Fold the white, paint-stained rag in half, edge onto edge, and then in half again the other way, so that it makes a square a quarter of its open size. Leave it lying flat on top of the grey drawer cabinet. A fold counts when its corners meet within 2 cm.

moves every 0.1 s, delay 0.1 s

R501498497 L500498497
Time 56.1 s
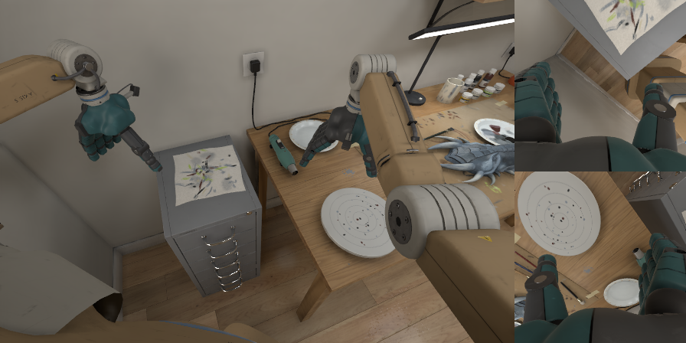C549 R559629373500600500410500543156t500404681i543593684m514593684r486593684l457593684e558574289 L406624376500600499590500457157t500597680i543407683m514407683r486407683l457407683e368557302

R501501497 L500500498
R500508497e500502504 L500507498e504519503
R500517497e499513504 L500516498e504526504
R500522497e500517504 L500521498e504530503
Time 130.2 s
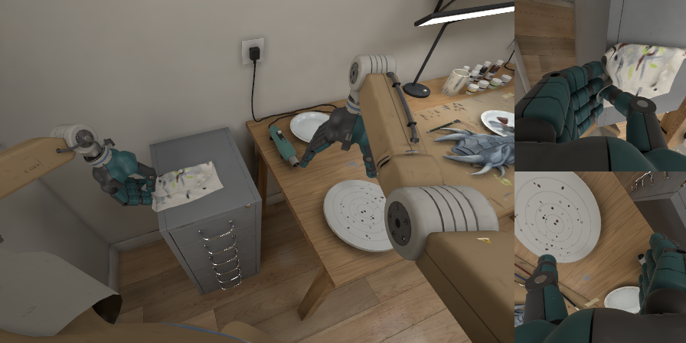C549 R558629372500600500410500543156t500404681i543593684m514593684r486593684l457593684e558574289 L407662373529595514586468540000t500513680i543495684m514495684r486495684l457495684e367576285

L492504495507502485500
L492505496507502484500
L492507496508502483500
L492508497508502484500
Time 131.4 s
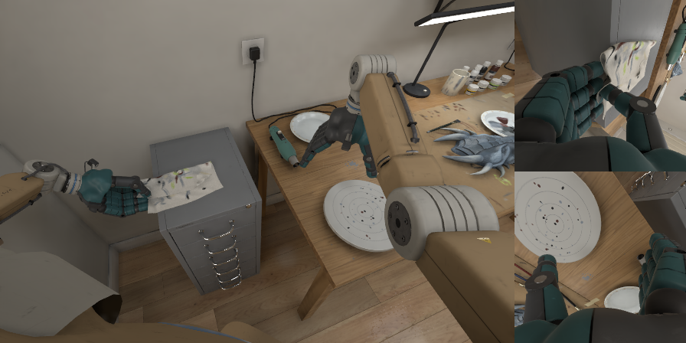C549 R559629372500600500410500543156t500404681i543593684m514593684r486593684l457593684e558574289 L401669371567569526564428525000t500513680i543495684m514495684r486495684l457495684e370583281

L495497497t500502497i500488500m500488500r500488500l500488500
L488496494t500521500i500469500m500471501r500471501l500469500
L479495490t500530502i500464501m500466501r500466501l500464501
L477486490499497501500t500529502i500473500m500475500r500475500l500473500
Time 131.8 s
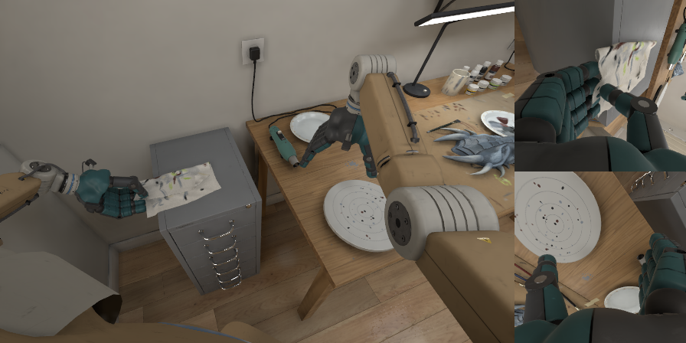C549 R559629372500600500410500543156t500404681i543593684m514593684r486593684l457593684e558574289 L397668370567570526565428525019t500520679i543476684m514476684r486476684l457476684e368581280

L485474492495491502500t500522500m500486499r500486499
L497467496492485504500t500514500
L507465500489480506500
L516470502488479506500t500504500
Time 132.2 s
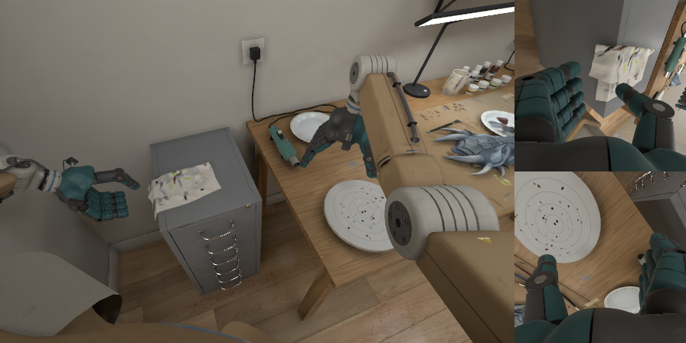C549 R559629372500600500410500543156t500404681i543593684m514593684r486593684l457593684e559574290 L392658368558575530562435543062t500544680i543457684m514457684r486457684l457457684e359562276

L522478505489480505500
L524483506490481504500
L526485507490482504500
L526487507490482505500
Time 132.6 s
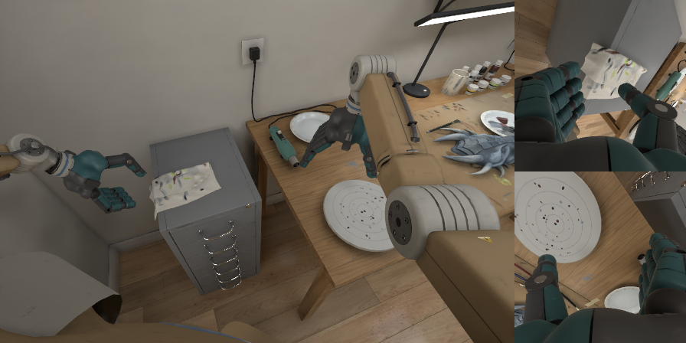C549 R559629372500600500410500543156t500404681i543593684m514593684r486593684l457593684e558574290 L403649371540586531549451572065t500547680i543456684m514456684r486456684l457456684e358550280

L529489508489481505500
L531491510488479506500
L532494512488477506500
L532496513488477506500
